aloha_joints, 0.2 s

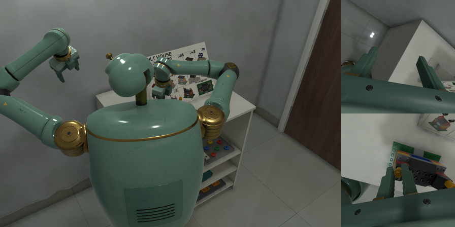R joints 118 38 -84 124 -120 113 -4, 459 -119 139, 9 4 -100, 80 -60 5, 14. L joints 137 58 -75 116 147 -132 150, 507 268 318, 43 0 -90, 61 -74 29, 73. Torso joints 146. Base. Camera -614 73 926, 77 -17 -61, -21 -98 2
[2.385, 1.015, -1.309, 2.029, 2.559, -2.300, 2.617, 0.66, 2.057, 0.666, -1.472, 2.167, -2.100, 1.980, -0.072, 0.13, 0.146, 0.000, 0.000, 0.000]

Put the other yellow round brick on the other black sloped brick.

[2.386, 1.014, -1.309, 2.029, 2.560, -2.301, 2.618, 0.66, 2.012, 0.730, -1.427, 2.222, -2.105, 1.915, -0.044, 0.00, 0.146, 0.000, 0.000, 0.000]
